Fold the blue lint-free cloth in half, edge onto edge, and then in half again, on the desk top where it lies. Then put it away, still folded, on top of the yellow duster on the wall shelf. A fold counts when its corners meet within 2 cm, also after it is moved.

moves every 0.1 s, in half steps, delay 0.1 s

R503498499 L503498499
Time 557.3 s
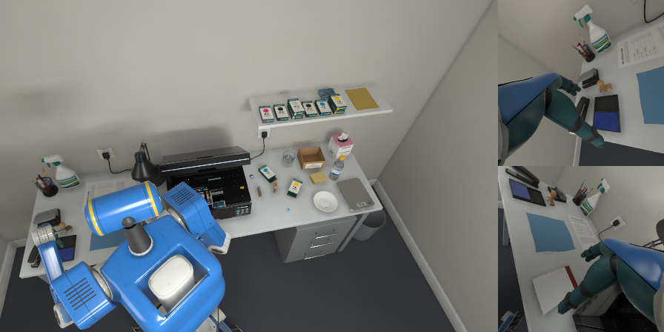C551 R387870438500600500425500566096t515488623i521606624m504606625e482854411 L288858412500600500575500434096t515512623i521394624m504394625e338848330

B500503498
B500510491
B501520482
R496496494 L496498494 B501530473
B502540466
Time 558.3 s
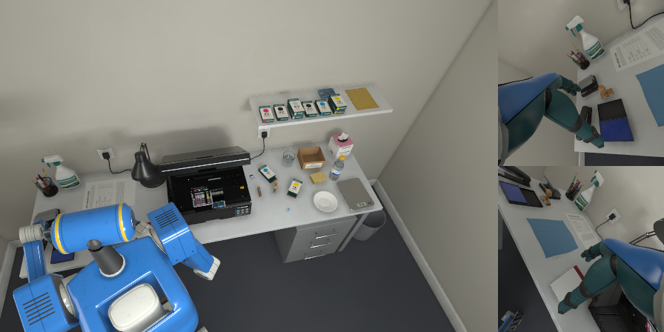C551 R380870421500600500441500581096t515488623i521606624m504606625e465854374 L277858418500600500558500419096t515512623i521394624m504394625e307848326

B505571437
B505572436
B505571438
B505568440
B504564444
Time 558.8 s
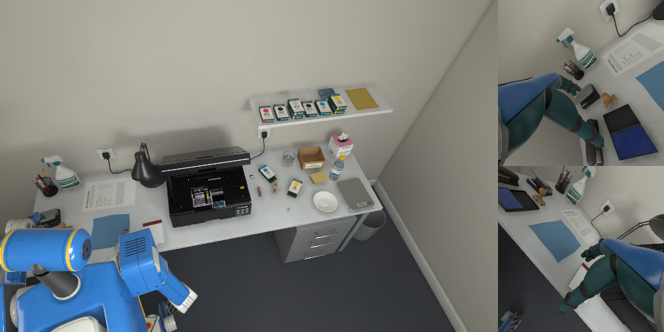C551 R368870406500600500461500592096t515488623i521606624m504606625e441854341 L267858426500600500539500408096t515512623i521394624m504394625e277848330

B503558448
B503551455
B503543462
B502535470
B500525478
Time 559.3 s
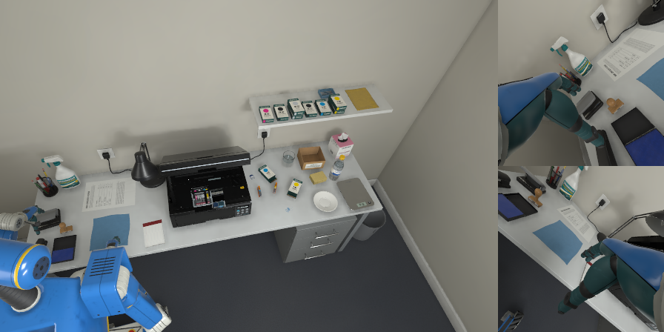C551 R358870398501600500476500597096t515488623i521606624m504606625e421854322 L261858433500600500524500403096t515512623i521394624m504394625e256848337

B500514487
hold
hold
hold
hold
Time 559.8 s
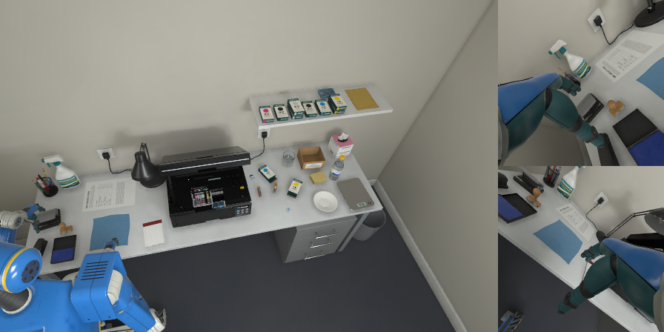C551 R358870397500600500478500598096t515488623i521606624m504606625e418854319 L262858435500600500522500402096t515512623i521394624m504394625e254848339

hold
hold
R497500496 L497500496
R502510498e500512500 L502508498e500512502
R504524499e500528502 L504524499e500528502
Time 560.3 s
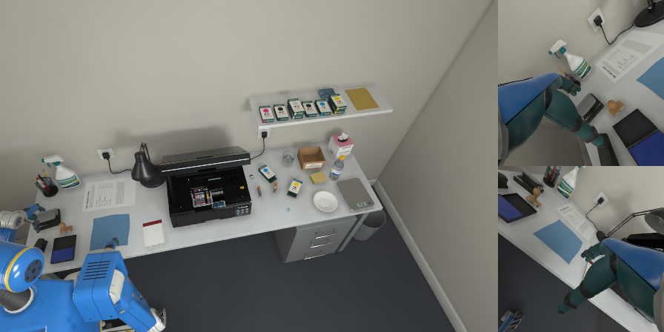C551 R357871397500600500478500597096t515488623i521606624m504606625e418854319 L261858434500600500522500402096t515512623i521394624m504394625e253848338

R504540499e500542502 L504540499e500542502
R502552500e502546498 L502550500e502548498
R500556498e501546496 L500554498e501550496
R500550498e500546498 L500550498e502548498
R500544498e500544500 L500544498e500546500
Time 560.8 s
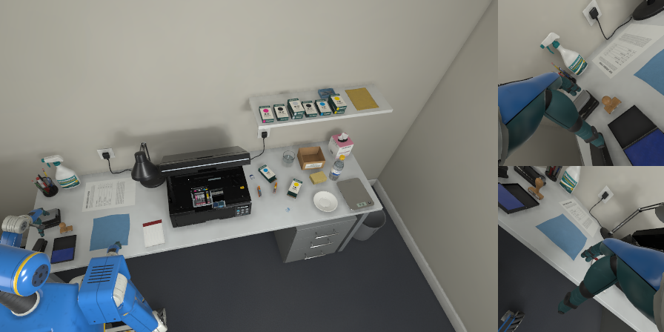C551 R357884397500600500478500597096t515488623i521606624m504606625e418865319 L261871434500600500522500402096t515512623i521394624m504394625e254860338

R502542498e500544502 L502540498e500544500
R502542498e500546502 L502542498e500544500
R500540498e498546502 L502542498e500546502
R500542498e498546502 L500542498e500546502
R500536500e497548505 L500536498e499544504
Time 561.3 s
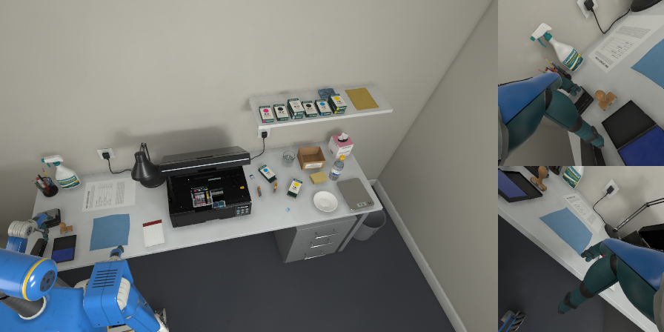C551 R357894397500600500478500597096t515488623i521606624m504606625e418876319 L261882434500600500522500402096t515512623i521394624m504394625e254871337

R502524500e497542507 L500524500e497536507
hold
hold
hold
L501498496
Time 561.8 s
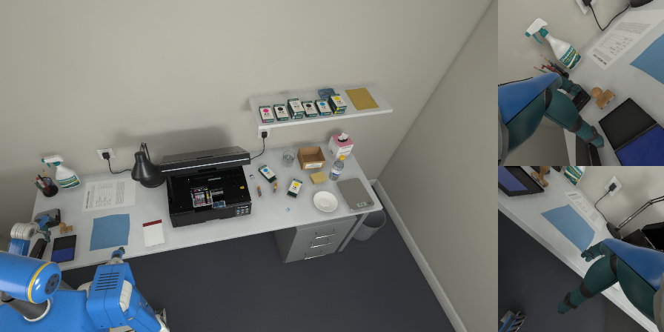C551 R357898397500600500478500598096t515488623i521606624m504606625e418881320 L261885435500600500522500402096t515512623i521394624m504394625e254875338

hold
Rt500503501i500497501m500496500 Lt500497501i500503501m500504500
R499498504t500512501i500488501m500488500 L506498501t500489501i500512501m500512500
R496496513m500488500 L513498502500502500500t500488501m500512500
R492490526500498500500t500512500i500488500m500488500 L523498504500504500500t500487500i500512500m500512500
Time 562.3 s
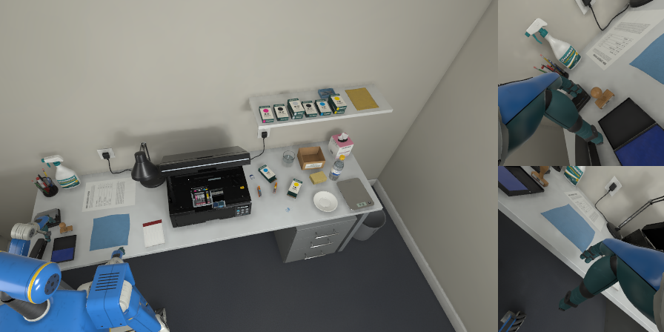C551 R357898398500600500478500598083t515498625i521595626m504596625e417882321 L262885435500600500522500402083t515503625i521405626m504404625e254875339

R491486540500496500500t500511500i500490500m500488500 L534498506500506500500t500489500i500510500m500512500
R489484551500494500500t500512500i500488500m500488500 L545500510500506500500t500488500i500512500m500512500
R488484557500494500500t500513500i500489500m500488500 L549500511500506500500t500486500i500511500m500512500
R488482557500494500500t500512500i500489500m500488500 L549500511500506500500t500488500i500511500m500512500
R488482557500494500500t500510500i500488500m500488500 L548500510500508500500t500490500i500512500m500512500
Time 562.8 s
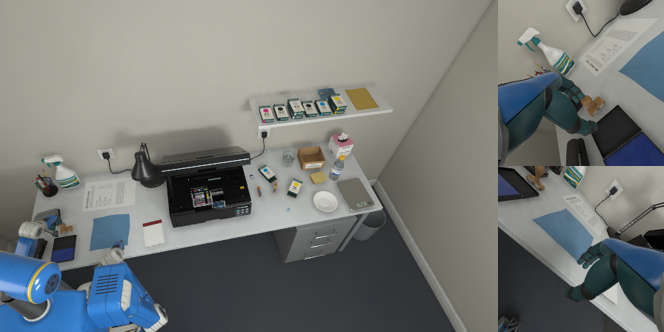C551 R354894410500600500474500596049t515515624i521579626m504579625e413884335 L272886437500600500517500401048t515484625i521421626m504421625e258875342

R486482557t500509500i500493500m500495500 L548500510500508500500t500491500i500507500m500505500
R486482557502496502500t500503500i500494500m500495500 L548500510502508500500t500498500i500506500m500505500
R486482557502494502500t500503500m500496500 L548500510502506500500t500497500m500503500
R488482557t500501500m500499500 L548500510500506500500m500502500
R486482557500494500500t501509498i500493498m500497499 L548498510500508500500t501490498i500507498m500503499
